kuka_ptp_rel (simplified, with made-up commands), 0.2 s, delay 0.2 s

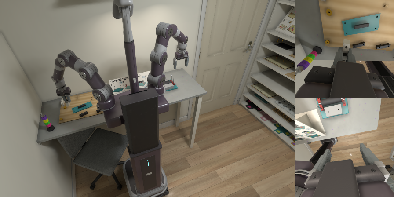R joints 59 11 0 117 0 52 -59, 231 -470 329, 0 0 -100, 0 -100 0, 94. L joints 43 28 28 87 0 37 -53, 363 476 168, 0 1 -100, -17 -98 -1, 17. Torso joints 903. Base. Camera -913 186 1094, 73 -23 -65, -34 -94 -5

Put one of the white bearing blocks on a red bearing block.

L: PTP_REL {A1 -1.45, A2 -7.00, A3 1.74, A4 7.41, A5 -0.25, A6 -1.98, A7 3.37}
L: GRIP(0.0)
